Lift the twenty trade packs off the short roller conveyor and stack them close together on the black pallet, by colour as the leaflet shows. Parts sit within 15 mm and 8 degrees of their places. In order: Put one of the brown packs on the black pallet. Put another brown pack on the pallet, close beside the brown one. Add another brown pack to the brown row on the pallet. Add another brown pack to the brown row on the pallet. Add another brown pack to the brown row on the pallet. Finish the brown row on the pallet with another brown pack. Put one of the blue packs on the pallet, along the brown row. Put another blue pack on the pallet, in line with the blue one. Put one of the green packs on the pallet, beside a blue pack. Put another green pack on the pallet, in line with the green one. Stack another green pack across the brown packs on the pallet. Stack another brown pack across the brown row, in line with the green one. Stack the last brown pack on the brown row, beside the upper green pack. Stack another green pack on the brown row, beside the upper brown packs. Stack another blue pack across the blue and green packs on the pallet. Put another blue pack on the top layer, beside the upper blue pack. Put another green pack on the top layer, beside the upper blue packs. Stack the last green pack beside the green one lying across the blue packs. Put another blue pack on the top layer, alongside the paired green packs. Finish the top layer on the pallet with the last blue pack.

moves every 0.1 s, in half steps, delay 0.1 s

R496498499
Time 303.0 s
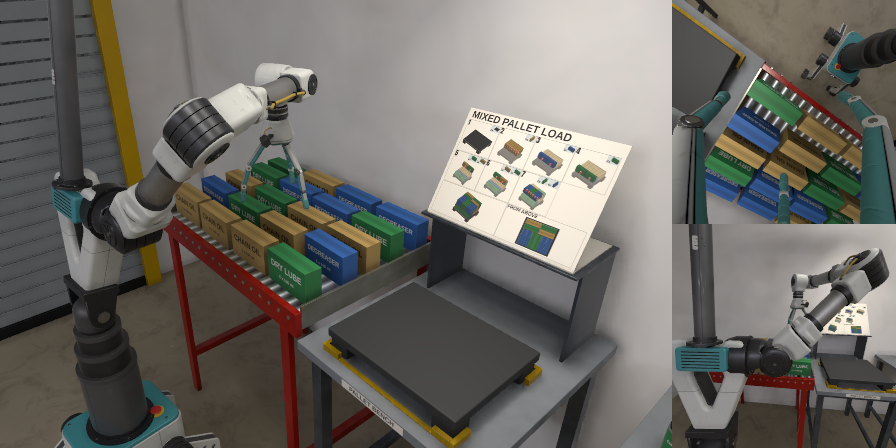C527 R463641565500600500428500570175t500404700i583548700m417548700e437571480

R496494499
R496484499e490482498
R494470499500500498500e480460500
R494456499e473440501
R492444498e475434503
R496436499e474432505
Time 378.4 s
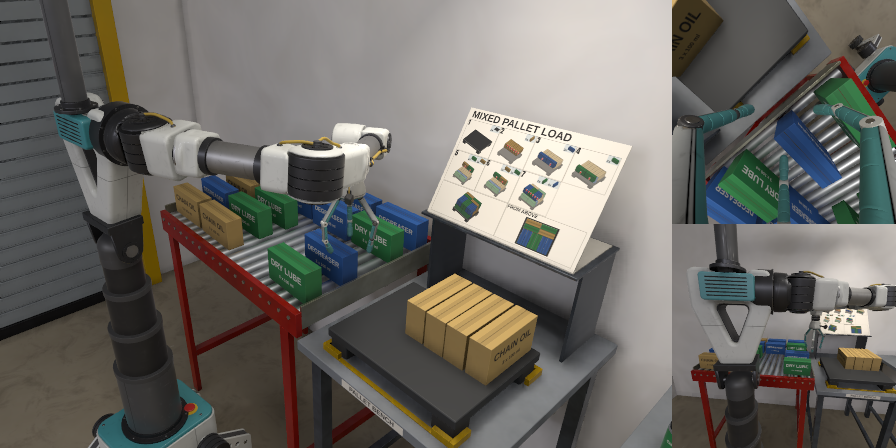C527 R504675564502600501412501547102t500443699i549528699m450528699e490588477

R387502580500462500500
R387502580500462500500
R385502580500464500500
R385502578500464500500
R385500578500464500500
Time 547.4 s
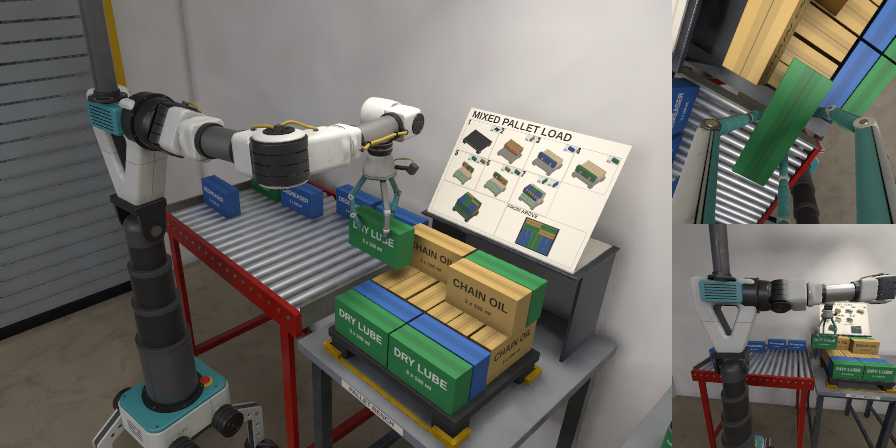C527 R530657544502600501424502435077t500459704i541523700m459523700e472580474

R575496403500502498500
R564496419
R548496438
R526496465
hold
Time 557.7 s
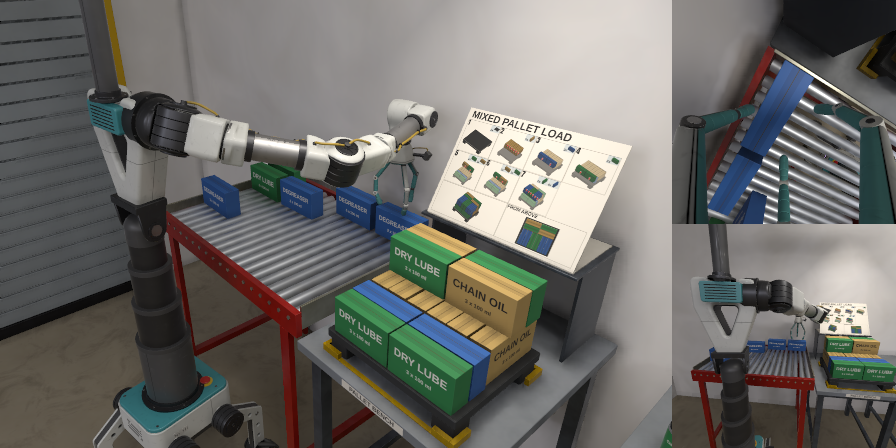C527 R549679632501600500425501434102t500443700i550529700m450528700e501613555

R502498500
hold
hold
R496516499500502500500
R496538497
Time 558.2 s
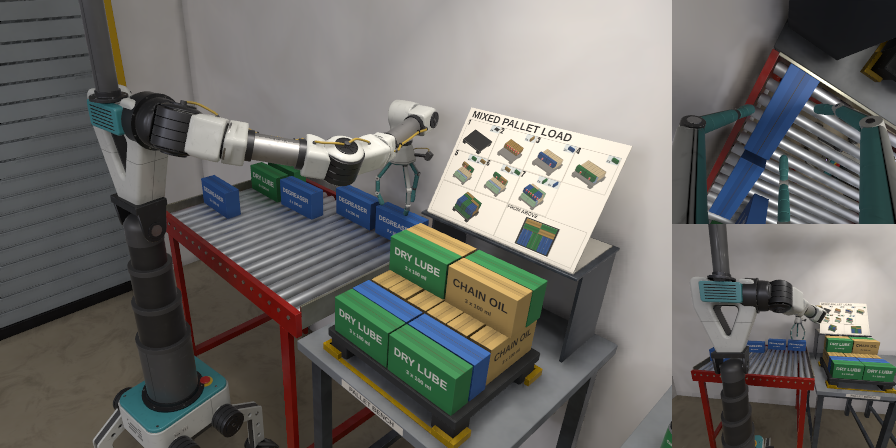C527 R550680632502600501424502435102t500443700i550529700m450528700e501614556

R496558497
R498562500
R499554504
R501542504
R500524502
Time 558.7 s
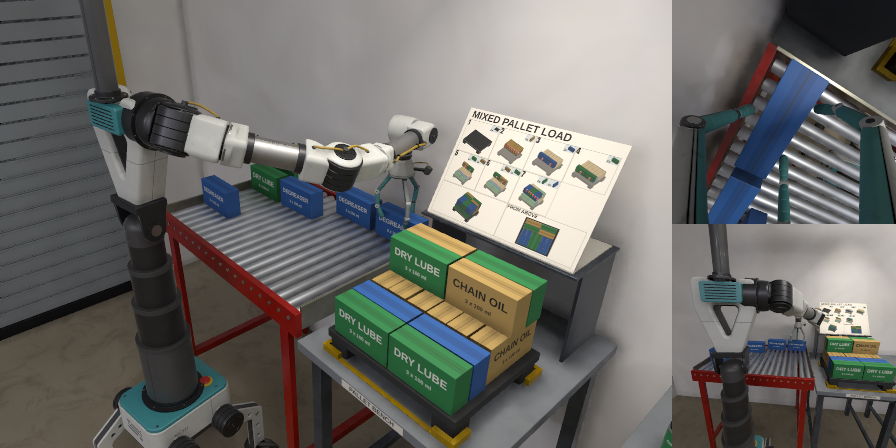C527 R551692632501600501424501435102t500443700i550529700m450528700e499618557

R498510500
hold
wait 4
R496496497
hold
hold
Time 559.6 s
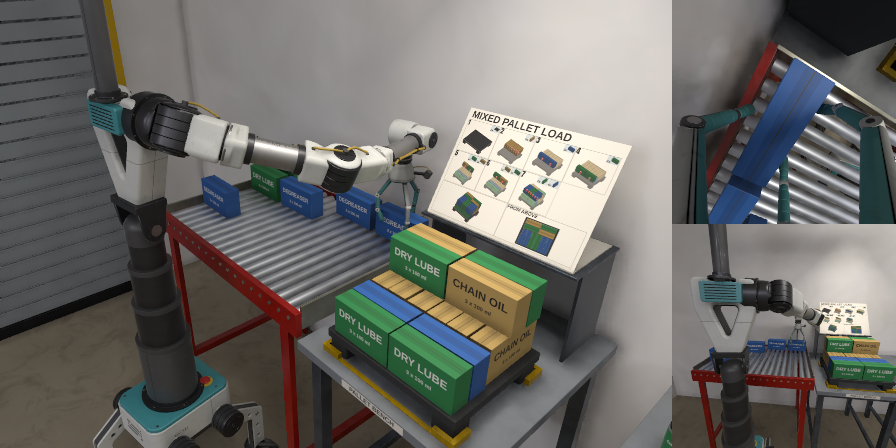C527 R551694632501600501424502435102t500443700i550529700m450528700e499619557

R496496499
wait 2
Rt500518499i490495500m509495500
Rt500513501
Rt500511501m508496500
Rt500508502
Rt500508502
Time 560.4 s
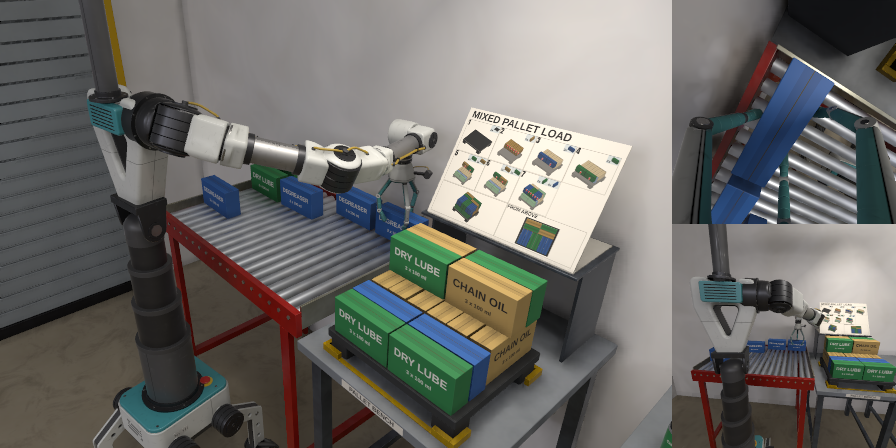C527 R551694632501600501424502435080t500456701i541524700m458524700e499619557

Rt500509502
Rt500511501i500498500m501498500
Ri500497500m502496500
Ri500495499m502494499
Ri499493499m503492499
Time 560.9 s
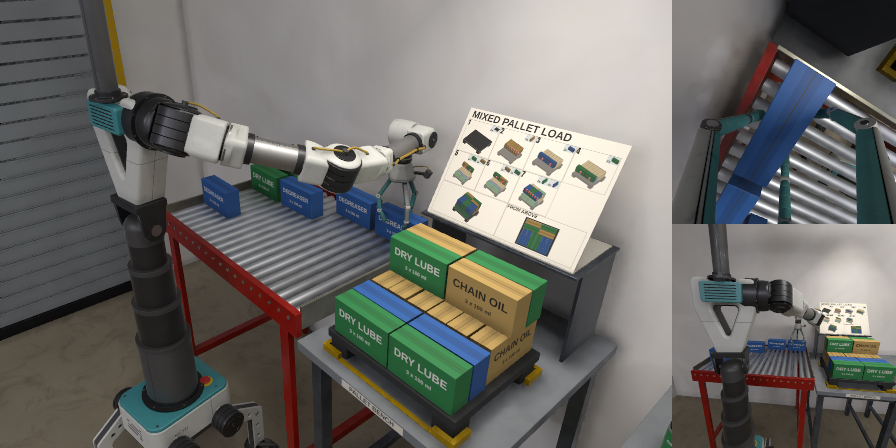C527 R551694632502600501424502435077t500460704i541525699m459525699e499619557

Ri499491499m503491499
Ri499490500m503489499
hold
R496492499
R498464500
R498430500
R498392502
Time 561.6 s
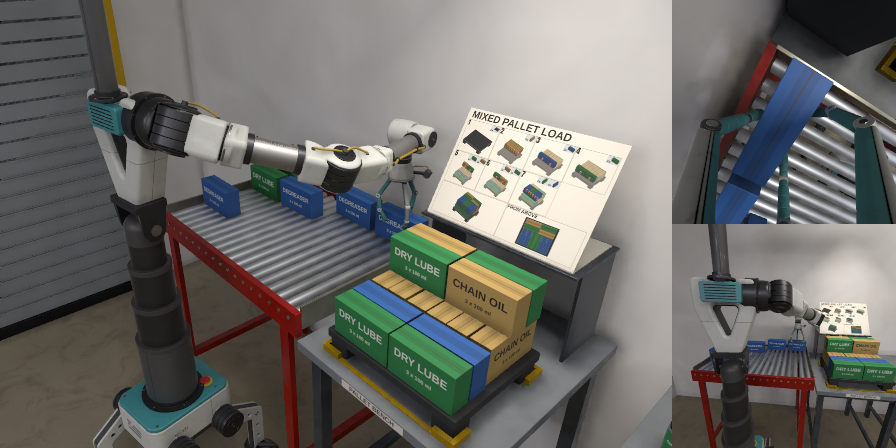C527 R551692632501600501424501435077t500458704i541522700m459522699e500617556

R494370501
R494366501
R496378501
R496416499
R496456499
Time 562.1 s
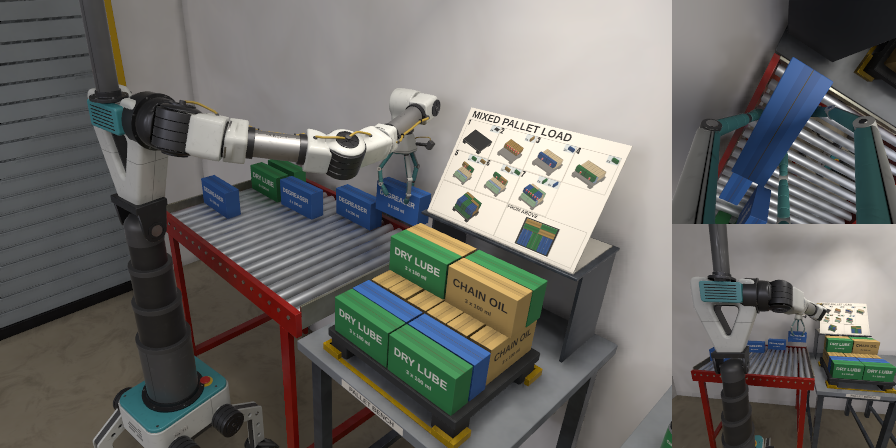C527 R551666632502600501424502435077t500458704i541522700m459522699e502607556

R496484499
hold
hold
R483478494500504500500
R466462487500510500500
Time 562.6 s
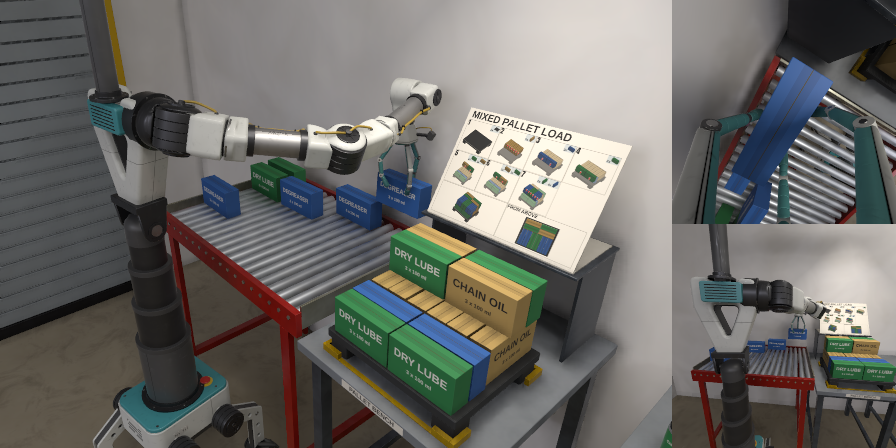C527 R551664632501600501424501435077t500458704i541522700m459522699e502606556

R442444474500520498500
R425436460500528500500
R411436445500536500500
R406442431500542502500
R409446416500544502500
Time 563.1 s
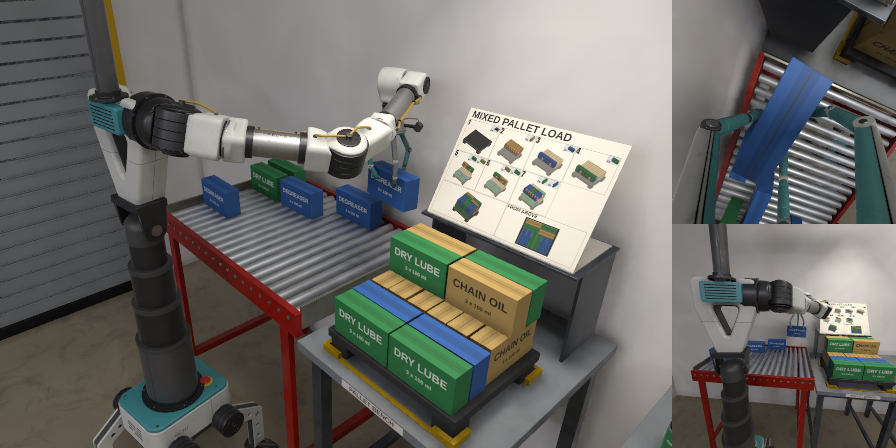C527 R537653624502600501413502450077t500458704i541522700m459522699e503605542

R418448405500546502500
R432450394500546502500
R446452387498546502500
R462450380498544502500
R473450378498542502500
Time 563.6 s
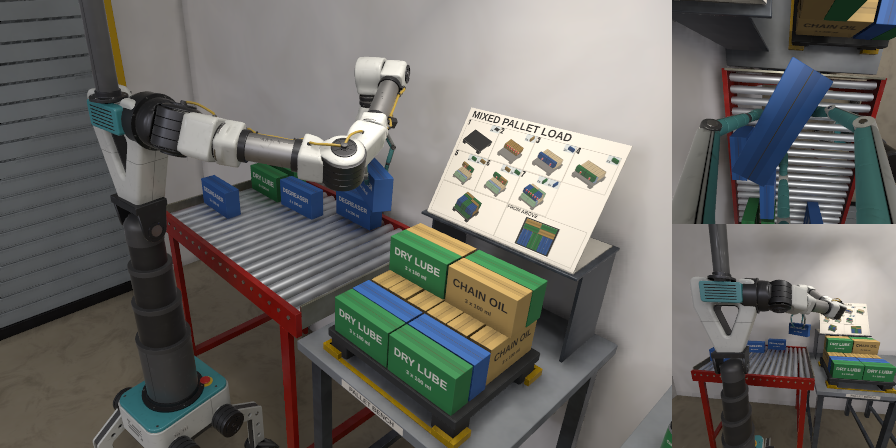C527 R523643602503600500402503483077t500458704i541522700m459522699e500602520

R484450374500540502500
R494450374500538502500
R502450374500536500500
R508452375498534500500
R516458375498532500500
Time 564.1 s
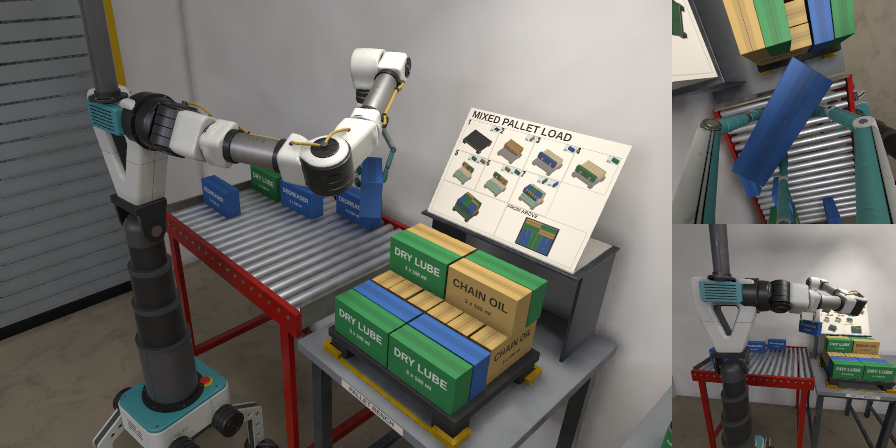C527 R521633574502600499401502512077t500458704i541522700m459522699e490592495

R522464374498530500500
R527476373498530500500
R531484374500528500500e427450421
R535490372500528500500
R539492373498526500500
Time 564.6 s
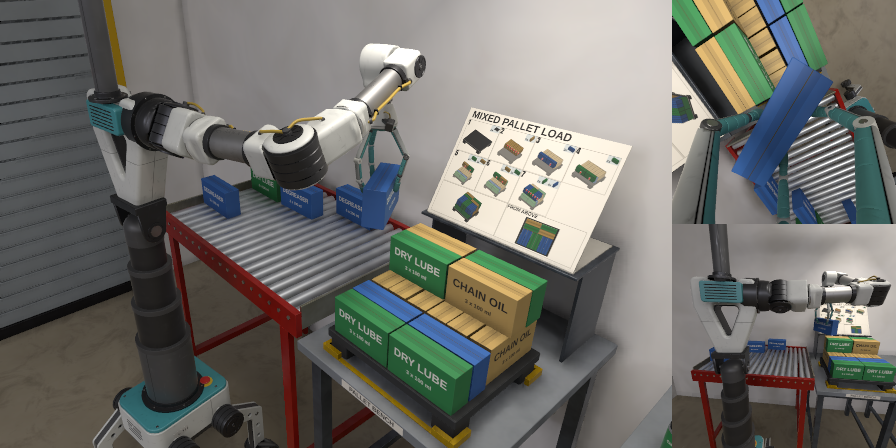C527 R527628547502600498406502534077t500458704i541522700m459522699e475580477

R541494374498526498500
R542496376498526498500
R546494377498526498500
R549494375498524498500
R552494378498522498500e482496488
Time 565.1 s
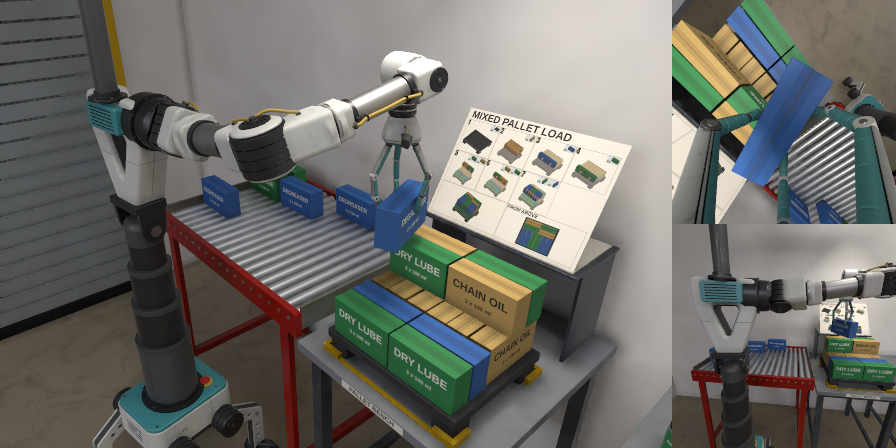C527 R538628519501600498415502552077t500458704i541522700m459522699e464574469

R552496378498522498500
R554494380498522498500
R554494380498522498500
R556496381498520498500
R557498383498520498500
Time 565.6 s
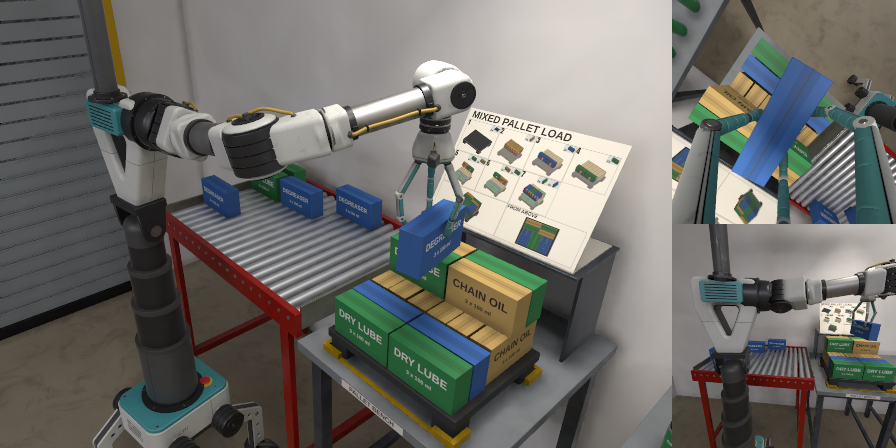C527 R550628492501600498425502566077t500458704i541522700m459522699e464573469

R556510391498518498500
R552528400496516497500
R542556419496514497500
R532580435496510497500
R519598457498508498500
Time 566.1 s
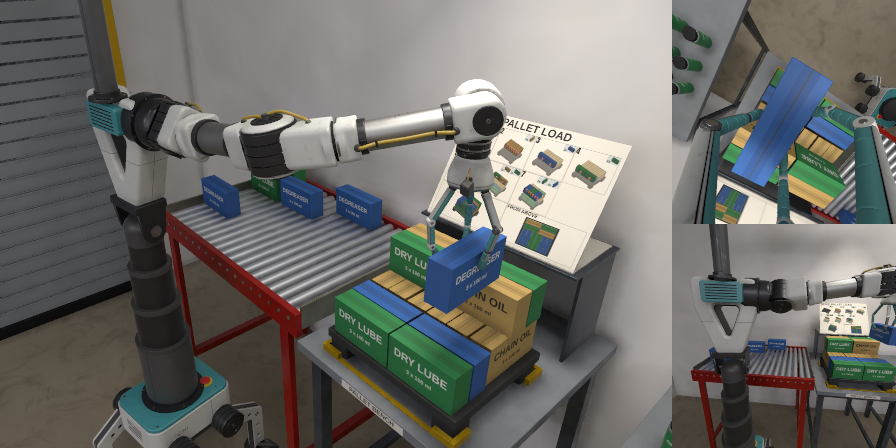C527 R562635469501600498434503575077t500458704i541522700m459522699e472577475

R509604477
R500592490
R496570499
R494538501
R495514503
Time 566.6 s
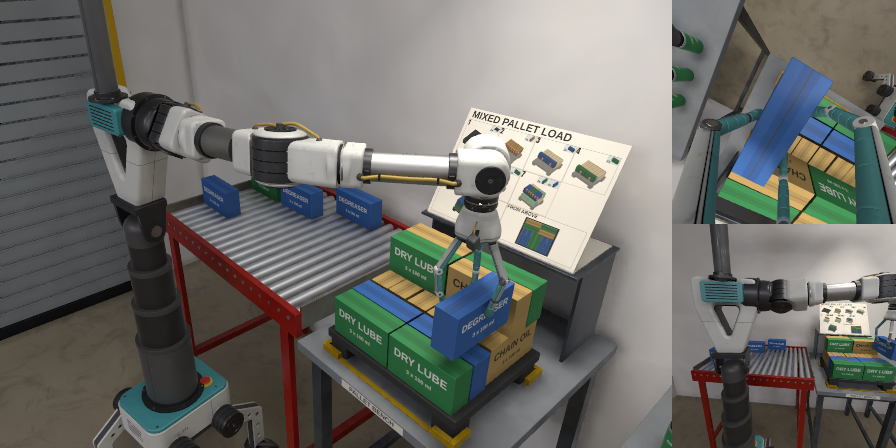C527 R565656465502600497436503577077t500458704i541522700m459522699e472580475

hold
R495494503
hold
R495494503
R500498508500500500500
R505506515500500502500
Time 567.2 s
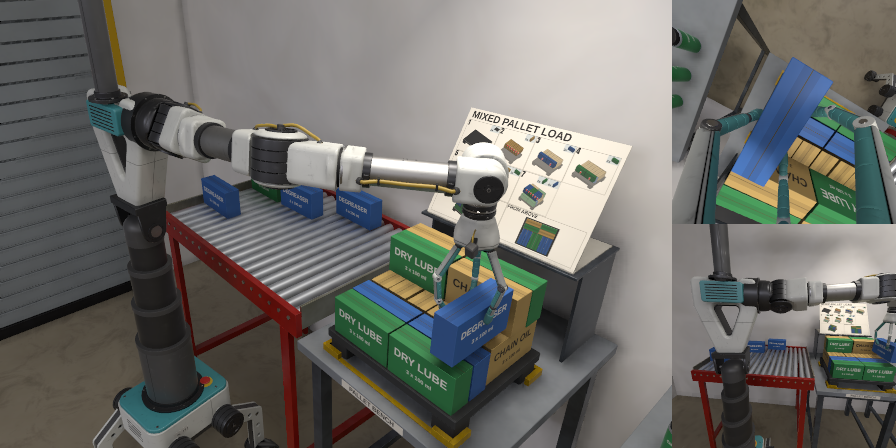C527 R565657465502600497436503577077t500458704i541522700m459522699e473581475

R506516518
R505522517
R500526508500500500500
R497526505
R497524504
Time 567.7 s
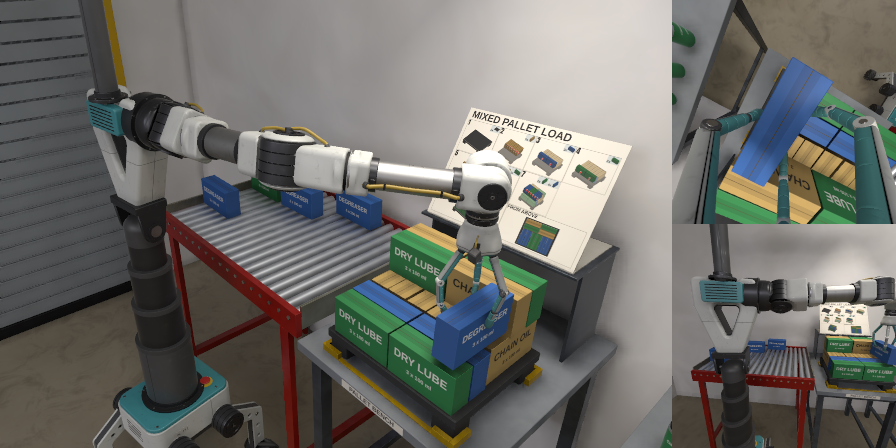C527 R567663467501600497436502577077t500458704i541522700m459522699e475583477

R496516501
R496506501
hold
hold
Rt500501500i512507500m488507500
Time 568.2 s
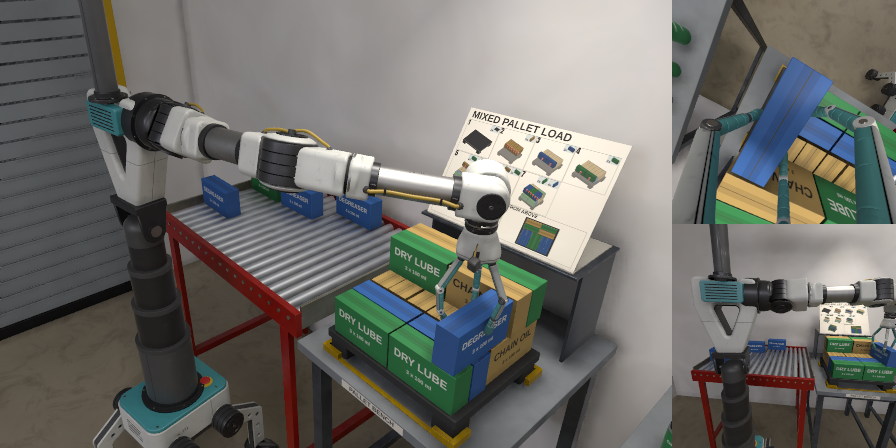C527 R567666467501600497436503577077t500458704i541522700m459522699e476583477

Rt500501500i517510500m483510500
Rt500499500i517509499
R493498503t500499500i517509498m483510498
Rt500501500i507504500m492504500
R496500501t500501500i502501500m497501500
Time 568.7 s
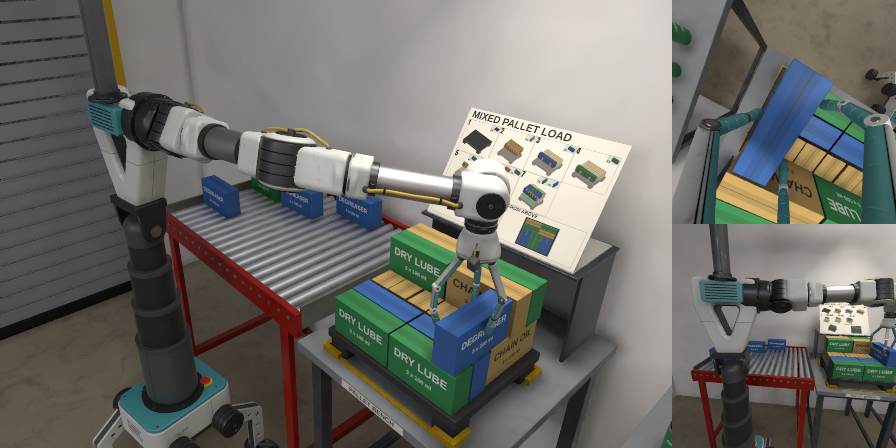C527 R567666467501600497436503577113t500457704i564535699m437535699e475583477

Ri497499501m503498501
hold
Rm502499500
Ri499499500
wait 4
R493496505
hold
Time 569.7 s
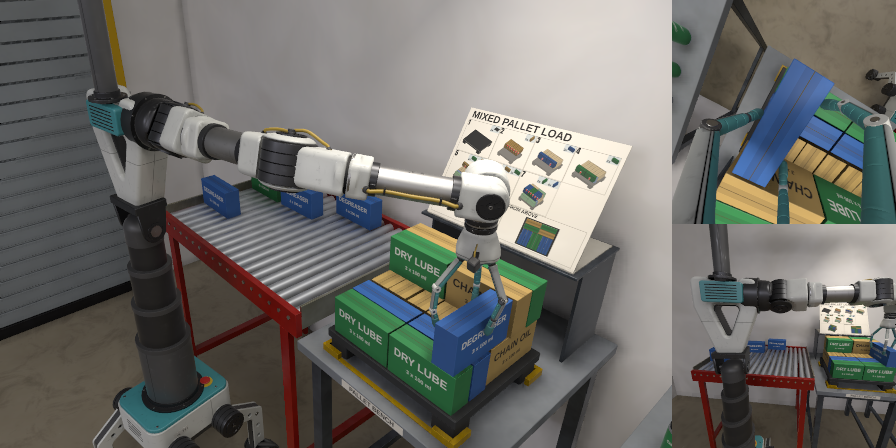C527 R567666467501600497436503577107t500457704i561533700m440533699e476583477

hold
hold
hold
R496480501t500489494i485494500m514493500
R496460501t500482492i489496500m510496500
R495430505t500484494e511510508
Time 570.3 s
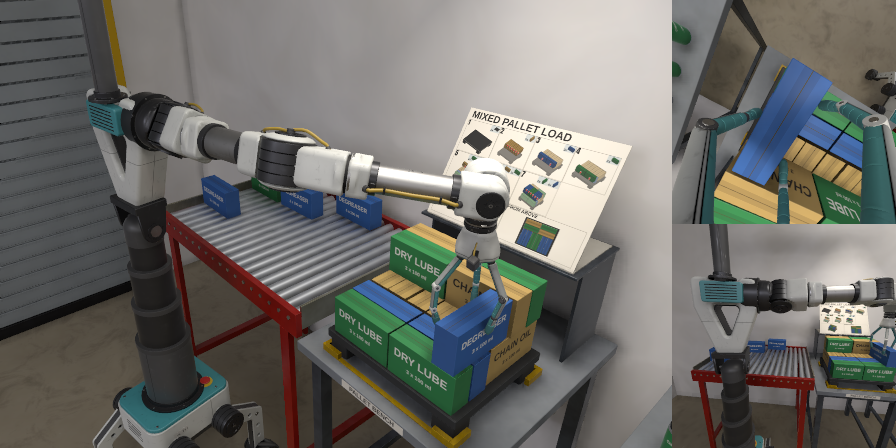C527 R567663468501600497436503576100t500447699i550529700m450528699e475583477

R489408514500496500500t500494499e505504505
R478402534500492500500t500501502e498490498
R465410552500488500500t500503502e488478489
R451434578500482500500e476482479
R442458600500476500500e468486475
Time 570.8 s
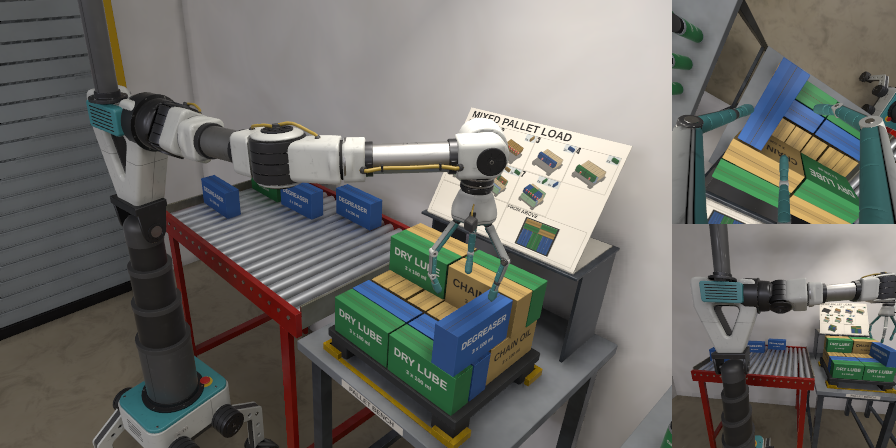C527 R562646476501600497431503572102t500442699i550529700m450529699e470579473

R435478615502472502500
R434492621502472502500
R435496625502472502500
R437498626502470502500
R439498626504470503500
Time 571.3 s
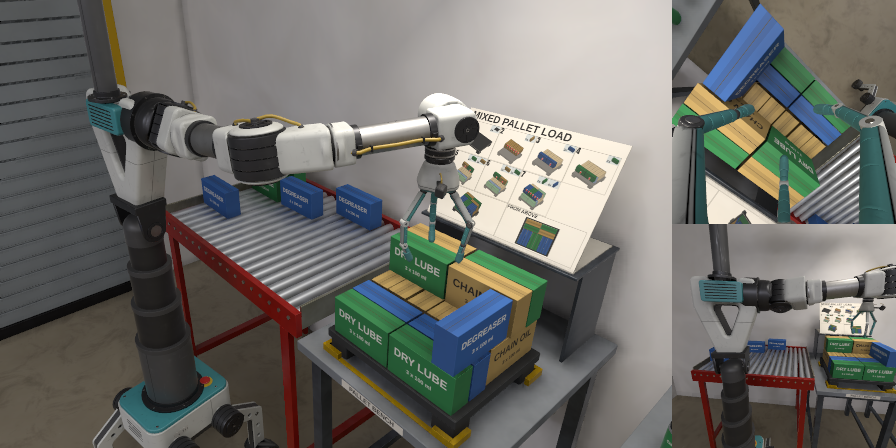C527 R549643502502600497417503556102t500443699i550529700m450529699e464576469

R440498628504470503500e514512509
R442498629502472502500e523518515
R444498629502470502500e530522521
R448496630502470500500
R450496631502470500500
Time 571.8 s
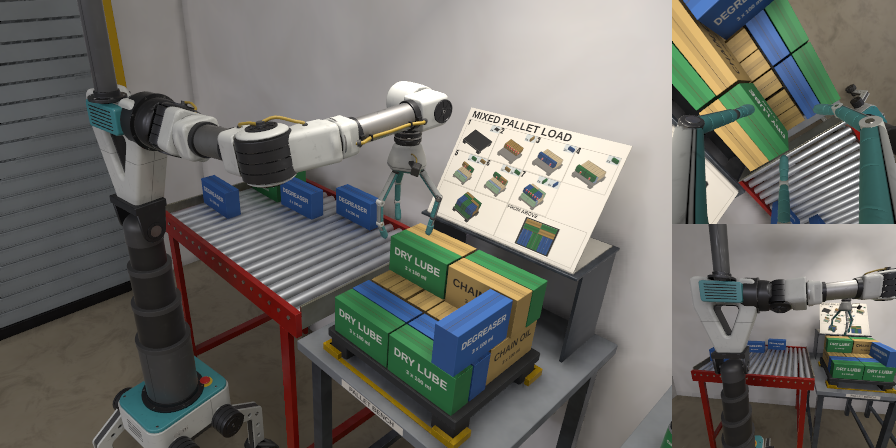C527 R537643530501600498406502535102t500443699i550529700m450529699e469579472

R452498631502470502500
R456500634502470502500
R458504634502470502500
R460508633502470500500
R462516631502472500500
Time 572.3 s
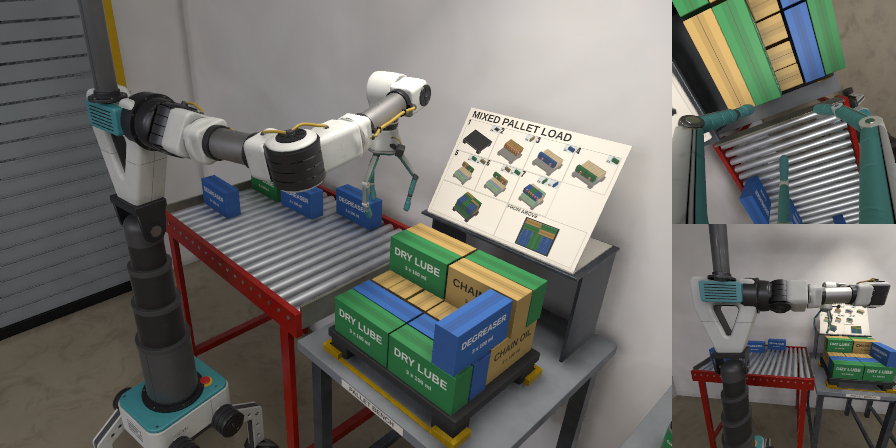C527 R528644559501600499401501513102t500443699i550529700m450529699e482587485

R464522631500472500500
R468528632500472500500
R468530632500470500500
R472532631502470500500e545538595
R472532631502470500500e540538602
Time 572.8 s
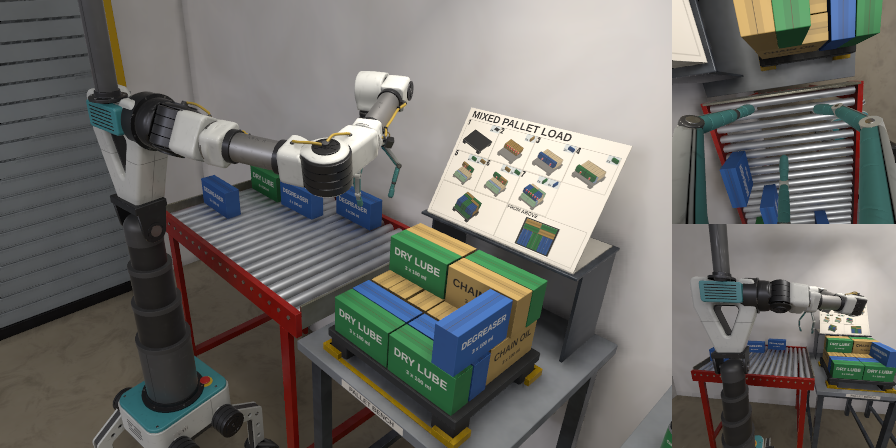C527 R521651588500600499400500491102t500443699i550529700m450529699e495598506

R476532632502472498500e535536607
R478532632502472498500e529538614
R483534631500472498500e523534615
R485532632500472498500e517528616
R484532634502472498500
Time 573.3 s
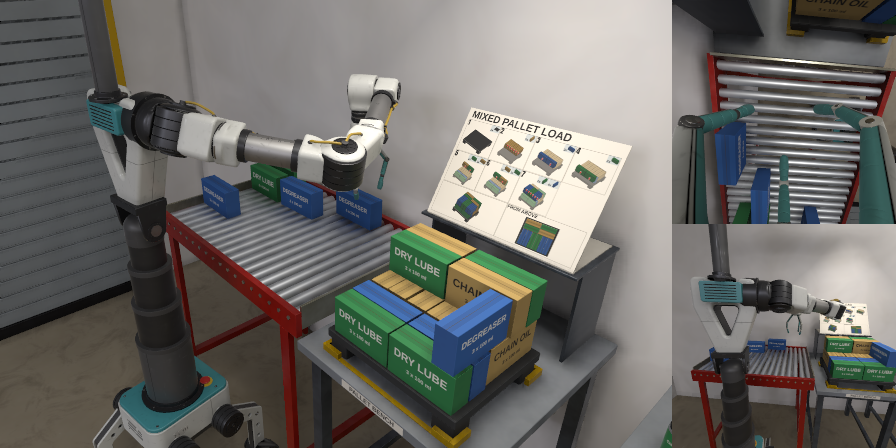C527 R517658617500600499405500470102t500443699i550529700m450529699e502605533

R486532634502472498500
R489532632502472498500
R492532633502472498500
R495534632502472498500
R497536630502472498500
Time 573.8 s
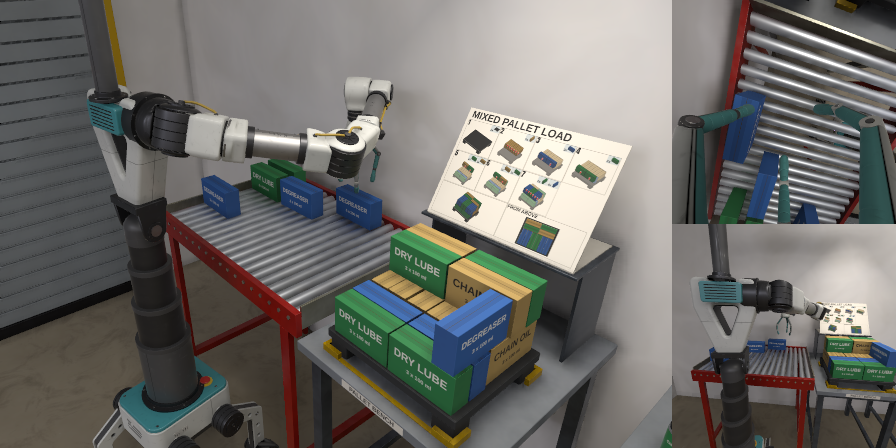C527 R516666647500600500413500450102t500443699i550529700m450529699e501609561

R497542620500474498500
R498550606502478498500
R500552578503484496500
R501548551503488496500
R501532527
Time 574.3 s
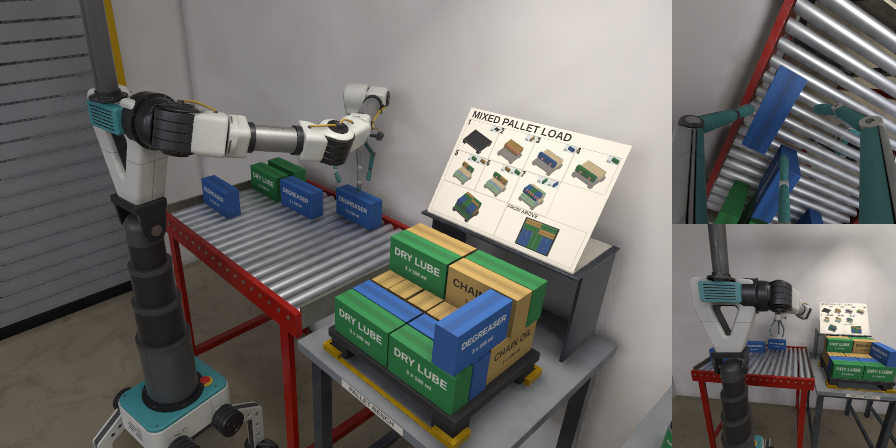C527 R516677669500600500422500437102t500443699i550529700m450529699e495611581

hold
hold
hold
hold
hold
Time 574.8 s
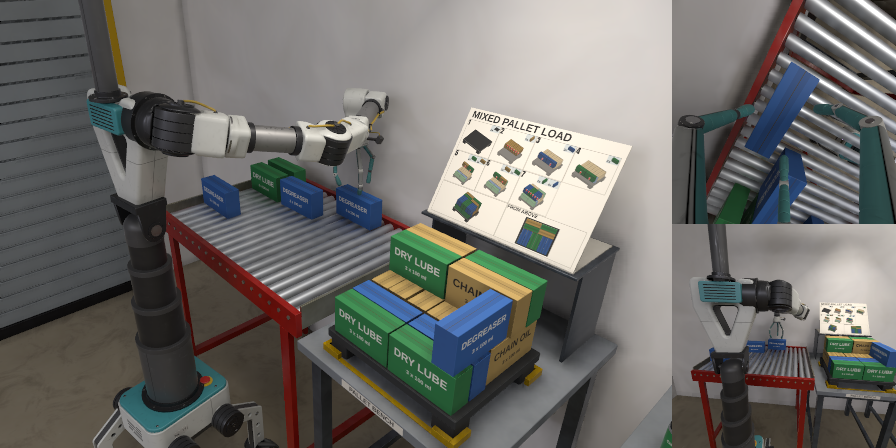C527 R517679670501600501423501436102t500443699i550529700m450529699e494611582

hold
R496496497
hold
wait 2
R498518498
R499540496
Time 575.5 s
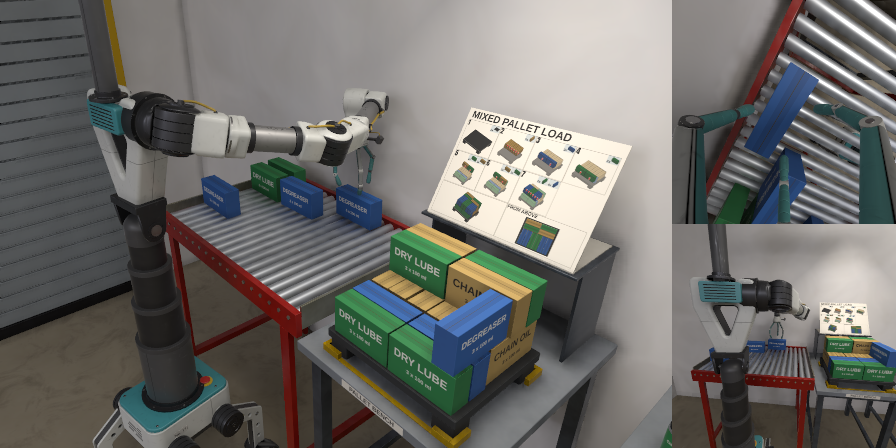C527 R517680670501600501423502436102t500443699i550529700m450529699e494612582

R499560496
R498564498
R500556502
R502544502
R502524502
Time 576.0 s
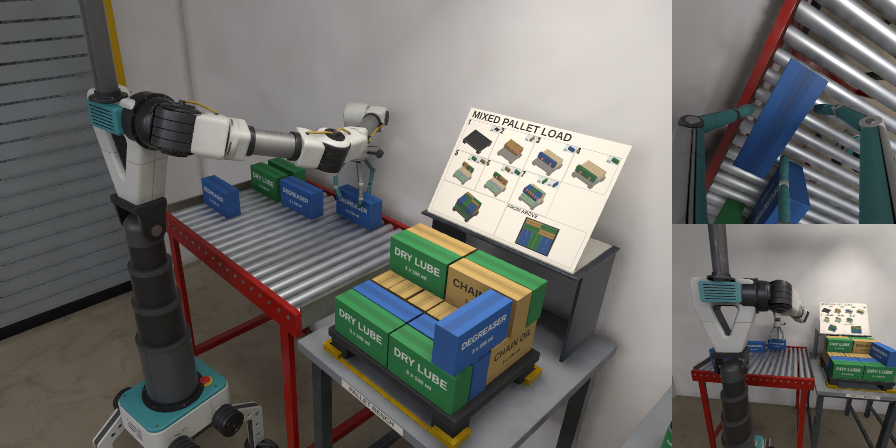C527 R517693670501600501423501436102t500443699i550529700m450529699e493617583

hold
hold
hold
Rt500513500i491495500m509495500
Rt500515500
Rt500511502
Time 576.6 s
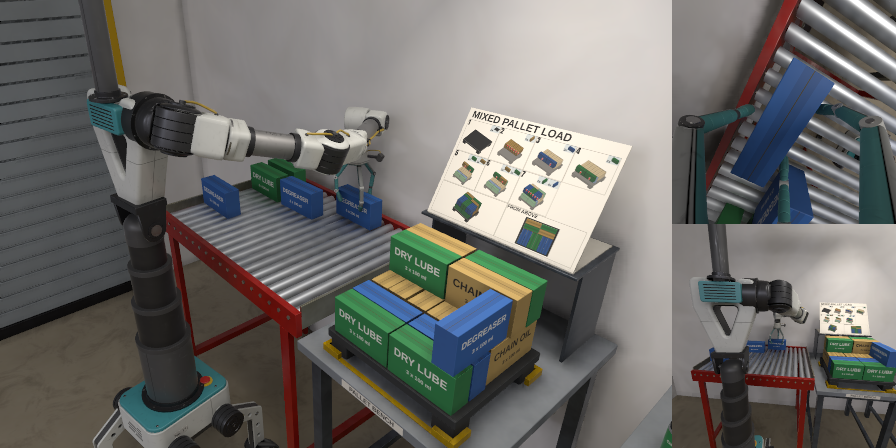C527 R518694670501600501423501436091t500450700i546526700m454526699e492618583

Rt500508502
Rt500507502
Rt500509502
R496498499t500510501i499499500
Ri499498500m501498501
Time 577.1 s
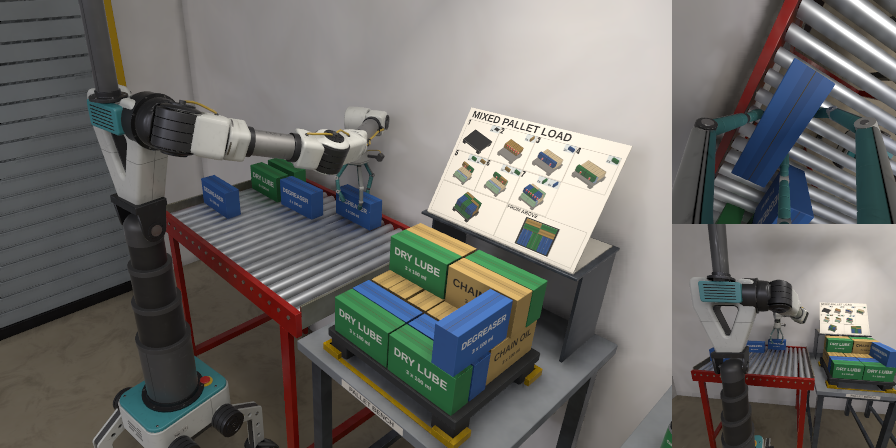C527 R518694670501600501423502436079t500459703i541525700m459525699e492618583

Ri498496500m501496501
Ri498494499m502494500
Ri497492499m502493500
Ri497491499m503492499
hold
R496494499
R498470500
R498442502
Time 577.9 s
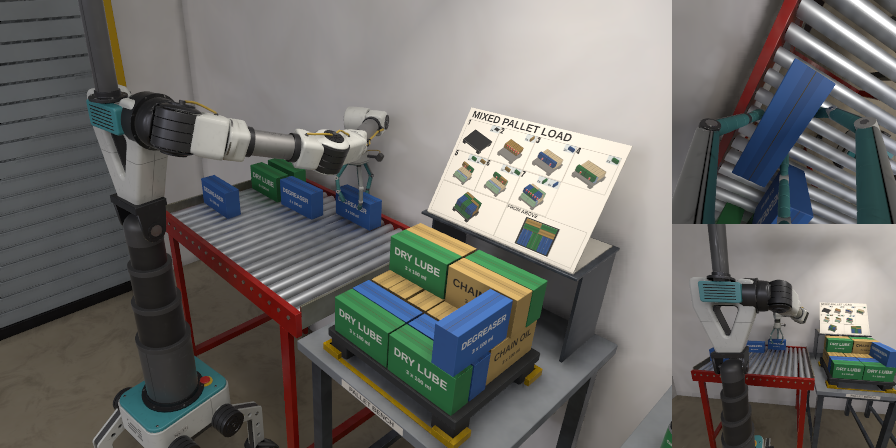C527 R517694670501600501423502436077t500459704i541523699m459523700e493617582

R498412502500502500500
R496400501
R496424499
R496458499
hold
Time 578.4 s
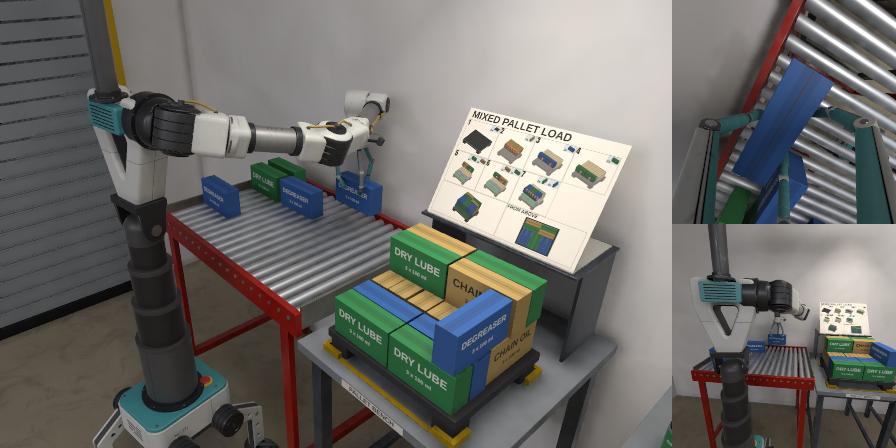C527 R517678670501600501423502437077t500459704i541523699m460523700e494611582

hold
hold
R492490478500502500500
R487486454500504500500
R482480421500510500500
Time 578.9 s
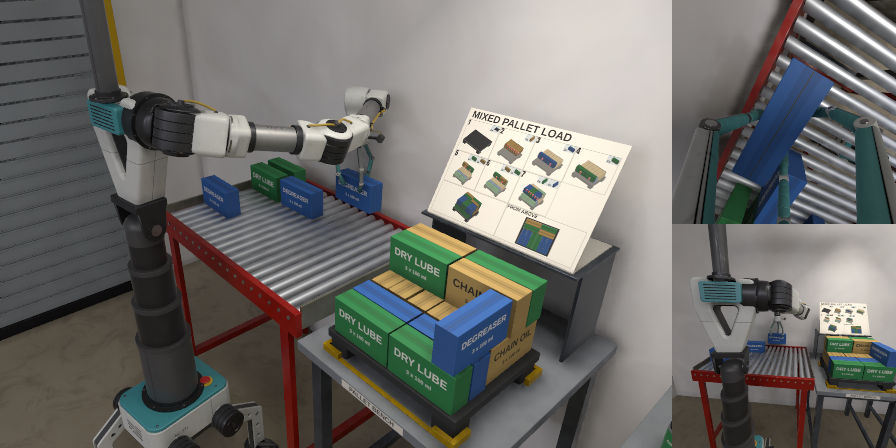C527 R517678668501600501422501437077t500459704i541523699m459523700e496611579

R477474395500512500500
R473472378500516500500
R472470371500516500500
R472470370498518500500
R472470370498518502500
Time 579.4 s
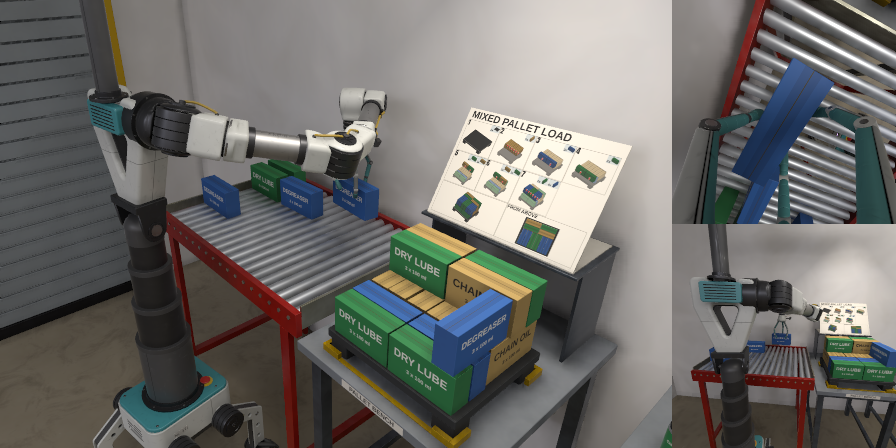C527 R513673644502600501416503446077t500459704i541523699m459523700e501611553

R473470368498518502500
R475470368500518502500
R477470366500520502500
R479470367498520502500
R479470367498520502500
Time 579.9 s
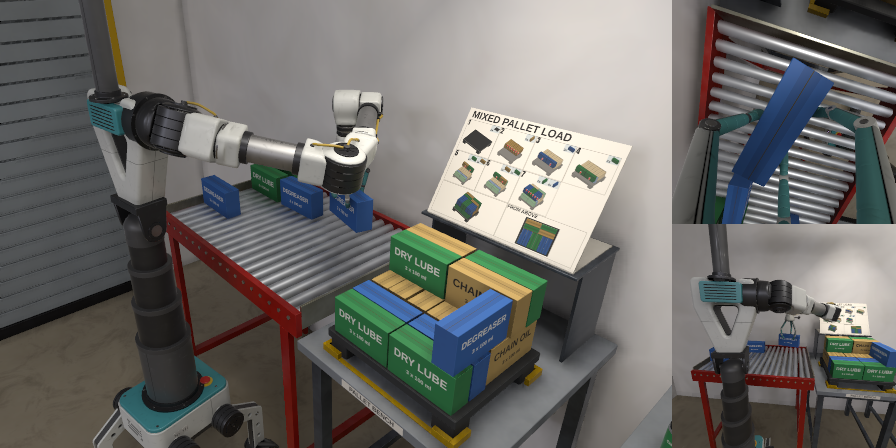C527 R508668615502600501409502458077t500459704i541523699m459523700e500607524

R480470369498520502500
R483470368498520502500
R485470368498522502500
R487470368498522500500
R489470369500522500500
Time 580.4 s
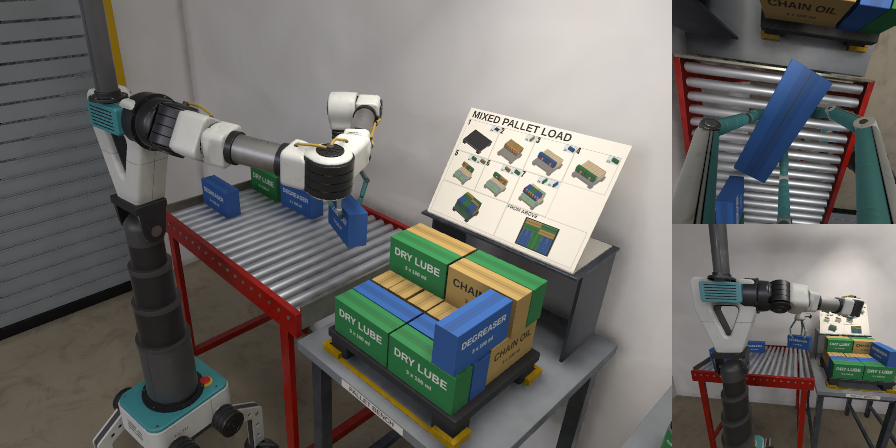C527 R505662586502600500404502473076t500458704i540522699m460523700e490595496

R491472367500524500500
R493474366500524500500
R497478367498526500500
R499482367498526500500
R504486366498528502500e391432426
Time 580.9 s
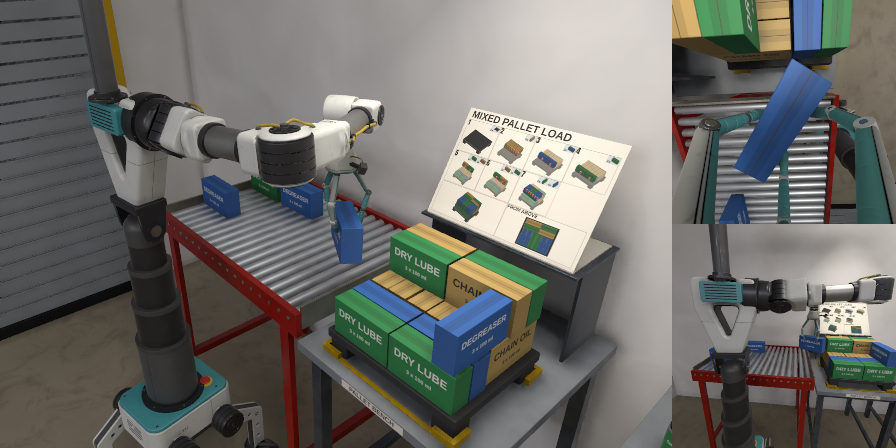C527 R504658556502600499400502491076t500458704i540522699m460523700e469576472

R510490365500528500500e391444436
R516492364500530500500
R520494365500532500500
R528494369498534500500
R535494372498536498500e439484477
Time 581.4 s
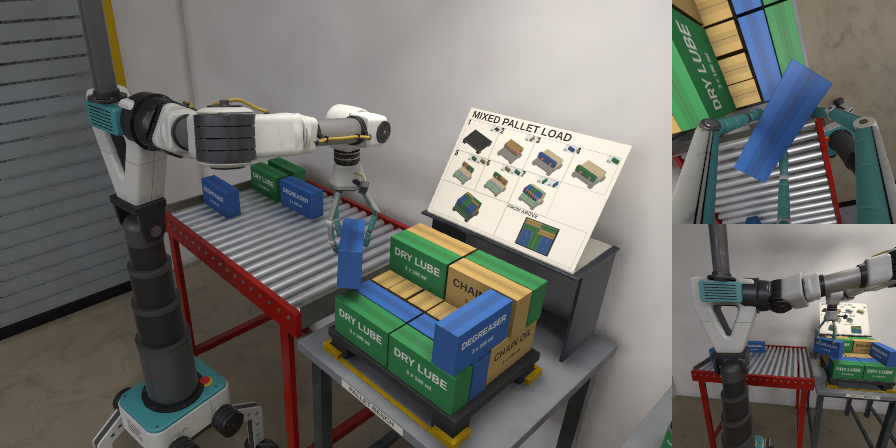C527 R508657527501600499401501514076t500458704i540522699m460523700e447565461

R545494375498538498500
R554496379498540498500
R567496385498542498500
R577496396498542498500e520512504
R591496409498544498500e543522511
